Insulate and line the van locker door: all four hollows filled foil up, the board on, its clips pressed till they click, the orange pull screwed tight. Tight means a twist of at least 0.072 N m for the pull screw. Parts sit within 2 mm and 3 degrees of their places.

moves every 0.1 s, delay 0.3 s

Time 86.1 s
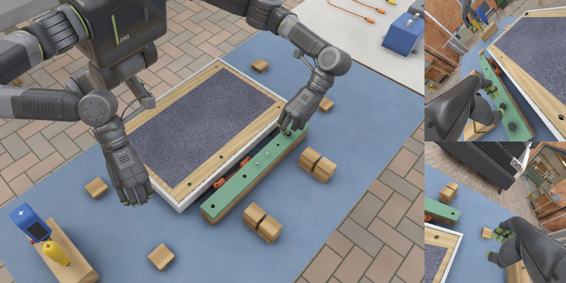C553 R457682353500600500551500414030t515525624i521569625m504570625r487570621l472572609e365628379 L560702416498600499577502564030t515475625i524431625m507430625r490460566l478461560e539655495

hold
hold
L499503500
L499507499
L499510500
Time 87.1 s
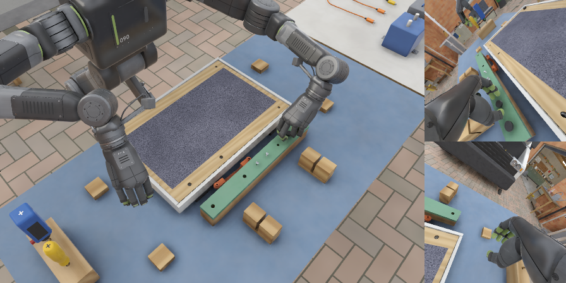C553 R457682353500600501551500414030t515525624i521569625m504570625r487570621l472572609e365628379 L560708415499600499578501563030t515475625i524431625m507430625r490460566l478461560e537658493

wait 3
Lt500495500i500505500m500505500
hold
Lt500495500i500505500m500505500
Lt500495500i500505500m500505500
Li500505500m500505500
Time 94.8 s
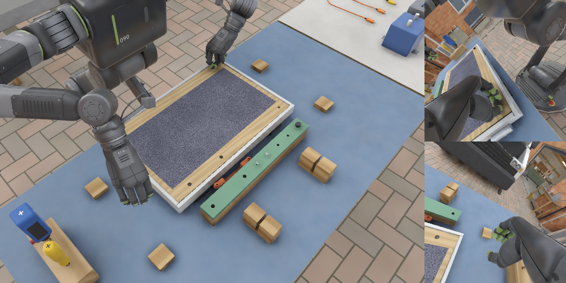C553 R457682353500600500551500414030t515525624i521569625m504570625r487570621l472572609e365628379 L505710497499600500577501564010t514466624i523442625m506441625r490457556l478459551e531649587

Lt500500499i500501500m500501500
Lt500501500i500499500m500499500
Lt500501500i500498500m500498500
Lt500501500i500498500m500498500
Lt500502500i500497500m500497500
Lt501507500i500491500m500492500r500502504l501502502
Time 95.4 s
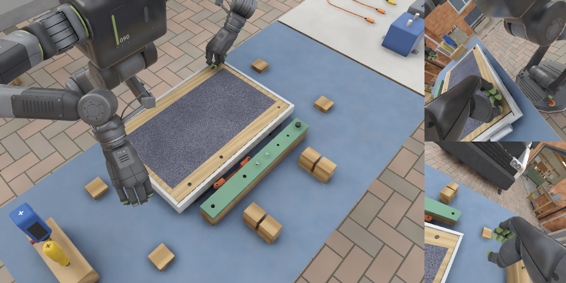C553 R457682353500600500551500414030t515525624i521569625m504570625r487570621l472572609e365628379 L505710497499600500577501564014t514468625i524440626m506439626r490457556l478459551e531649587

Lr500501504l500502505
Lr500502507l500501504
Ll500500506
Lr500501505
Lr500500502
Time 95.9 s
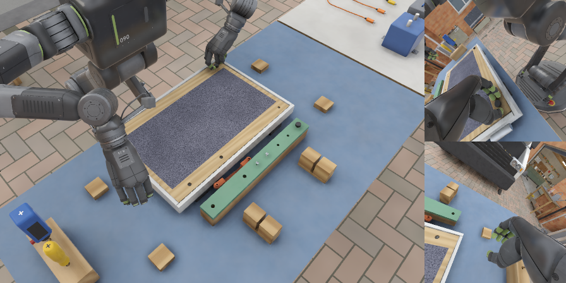C553 R457682353500600500551500414030t515525624i521569625m504570625r487570621l472572609e365628379 L505710497499600500577501564028t515475625i524431626m506431626r490458560l478461554e531649587

L500496500r500500502
L500489501l501500501
L496487498
L490491491
L489498489
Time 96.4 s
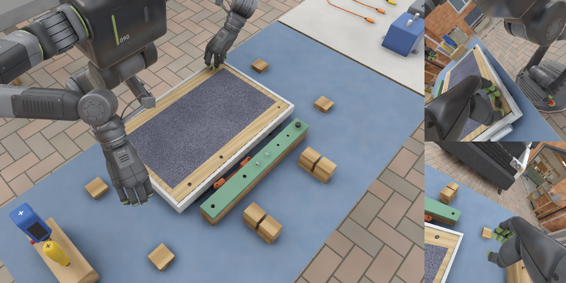C553 R457682353500600500551500414030t515525624i521569625m504570625r487570621l472572609e365628379 L505708497499600500577501564030t515475625i524431626m506431626r490460566l479460559e531649587

L493504492
L498508496
L499509499
L500501500
L499489499
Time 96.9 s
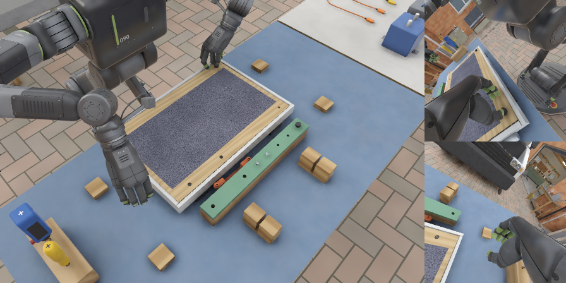C553 R457682353500600500551500414030t515525624i521569625m504570625r487570621l472572609e365628379 L502708493499600500577501564030t515475625i524431626m506431626r490460566l479461559e534652583

L505476493500499500500
L515469483500495500500
L526475472500491500500
L534488463500487500500e516503474
L540497458500485500500e516505470
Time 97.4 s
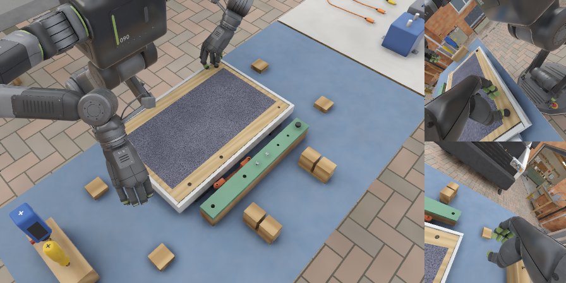C553 R457682353500600500551500414030t515525624i521569625m504570625r487570621l472572609e365628379 L504700490499600500575501566030t515476625i524431626m506431626r490460566l479461559e536651580

L544499457499484500500
L544500458499484500500
L543501457500484499500
L542501457500484499500
L541500457499484499500e509502465
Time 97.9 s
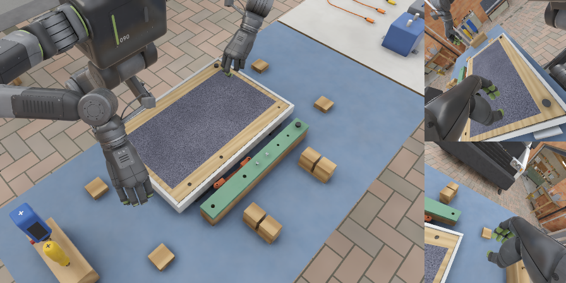C553 R457682353500600500551500414030t515525624i521569625m504570625r487570621l472572609e365628379 L526697468498600500555501584030t515476625i524431626m506431626r490460566l479461559e544655564

L541499458499484499500e508499465
L542499460499484499500
L542500462500484499500
L543499463500484499500
L540500464499485498500
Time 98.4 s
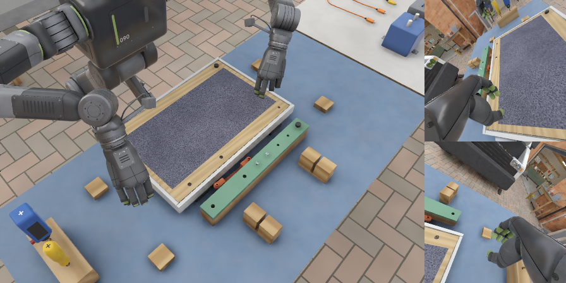C553 R457682353500600500551500414030t515525624i521569625m504570625r487570621l472572609e365628379 L546697447498600500531501595030t515476625i524431626m506431626r490460566l479461559e549656544

L537502465499487498500
L527508474500490499500e497499470
L514513486
L505512496499498499500
L501507500
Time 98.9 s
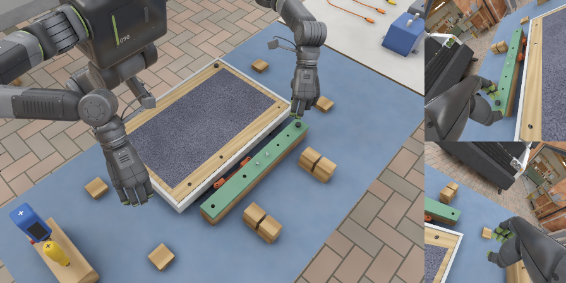C553 R457682353500600500551500414030t515525624i521569625m504570625r487570621l472572609e365628379 L567698428498600500504500600030t515476625i524430626m506431626r490460566l479461559e548657524

hold
L500500501500500499500
hold
hold
hold
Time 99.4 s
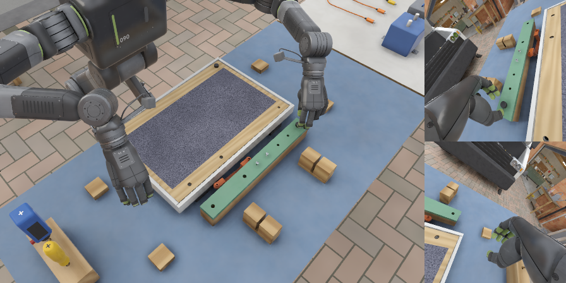C553 R457682353500600500551500414030t515525624i521569625m504570625r487570621l472572609e365628379 L570702425499600499501501600030t515476625i524430626m506431626r490460566l479461559e548658523

hold
L499498502
L499498503
hold
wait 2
L499504500
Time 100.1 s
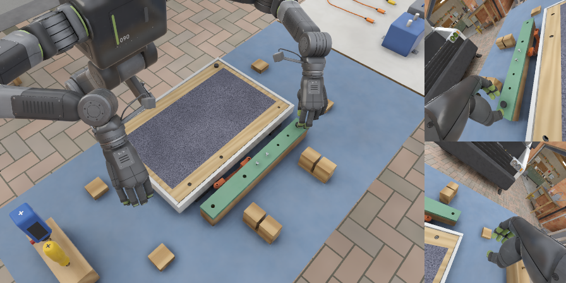C553 R457682353500600500551500414030t515525624i521569625m504570625r487570621l472572609e365628379 L570702426500600499501501600030t515476625i524430626m506431626r490460566l479461559e548658523

L498509500
L498511500
L498510500
L499507500
L499505501
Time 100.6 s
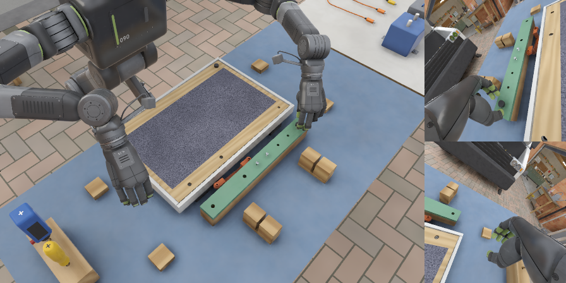C553 R457682353500600500551500414030t515525624i521569625m504570625r487570621l472572609e365628379 L569706426500600500501500600030t515476625i524430626m506431626r490460566l479461559e548659523

L499502501
L499501502
hold
hold
hold
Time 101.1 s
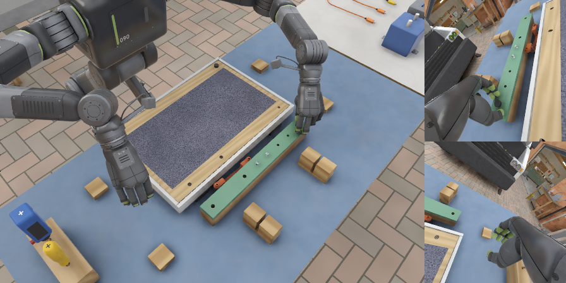C553 R457682353500600500551500414030t515525624i521569625m504570625r487570621l472572609e365628379 L569709426500600500501500600030t515476625i524430626m506431626r490460566l479461559e548661523

Lt500494500i500507500m500506500
hold
Lt500494500i500507500m500506500
Lt500495500i500507500m500506500
Lt500495500i500507500m500506500
Lt500495500i500507500m500506500
Lt500498499i500504499m500502499
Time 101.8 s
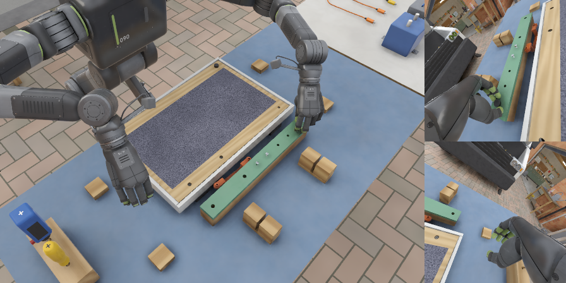C553 R457682353500600500551500414030t515525624i521569625m504570625r487570621l472572609e365628379 L569709426500600500501500600017t515469625i524438626m506437626r490460566l479461559e548661523

Lt501491497i499505498m500503498r500500499l500500499
Lt502484495i498507497m499506497r500500497l500500497
Lt502480493i498509496m499508496
Lr500500497l500500497
Li498510496m500509496r500500497
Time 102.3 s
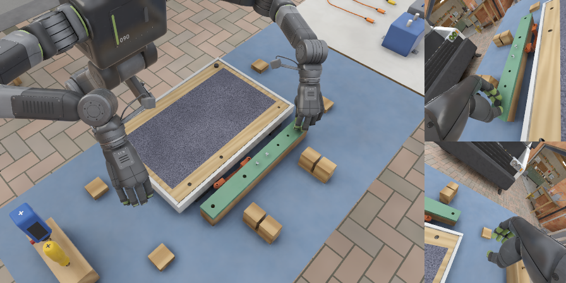C553 R457682353500600500551500414030t515525624i521569625m504570625r487570621l472572609e365628379 L569709426500600500501500600011t515467625i524443626m506441626r490460565l479460558e548661523

Ll501499498
Lr499500497l501499498
hold
Lt503482494r500499497l500500498
hold
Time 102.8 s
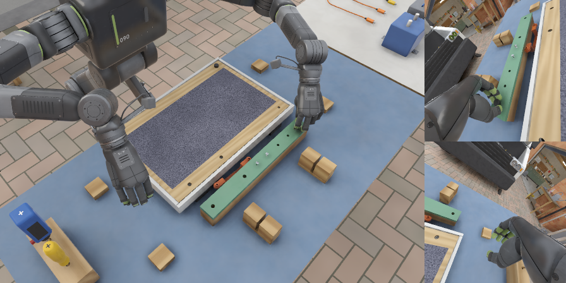C553 R457682353500600500551500414030t515525624i521569625m504570625r487570621l472572609e365628379 L569709426500600500501500600009t514466624i525443626m506442625r490460560l479460554e548661523

L500493500r500499498l500500498
L500484500
L497479507
L491482520r499499499l500499499
L483488534
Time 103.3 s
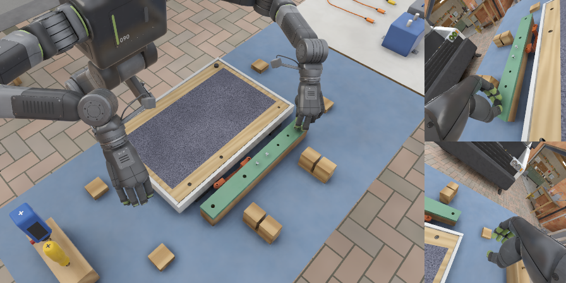C553 R457682353500600500551500414030t515525624i521569625m504570625r487570621l472572609e365628379 L569706425500600500501500600009t515466624i525443626m506442625r490459557l479459552e548660523

L476494546e501496550
L475500546e499495547
L480505535
L488509520500500501500
L495512509
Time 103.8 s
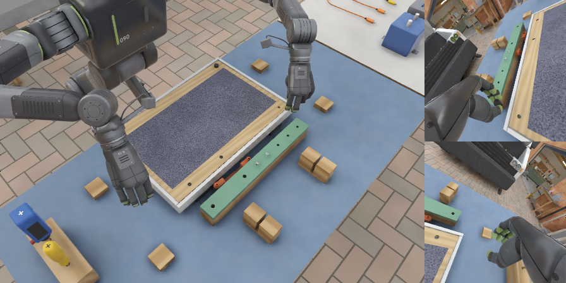C553 R457682353500600500551500414030t515525624i521569625m504570625r487570621l472572609e365628379 L560701443500600499501501600009t515466624i525443626m506442625r490458556l478458551e549657543

L499509502
L500504501
hold
hold
hold
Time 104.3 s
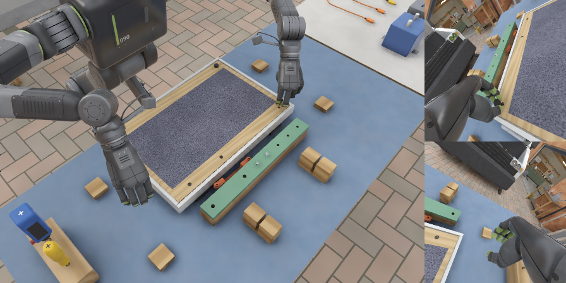C553 R457682353500600501551500414030t515525624i521569625m504570625r487570621l472572609e365628379 L557705448500600499501501600009t515466624i525443626m506442625r490458556l478458551e548658549

hold
L499500500
hold
L499501501
L499502501
L499502501
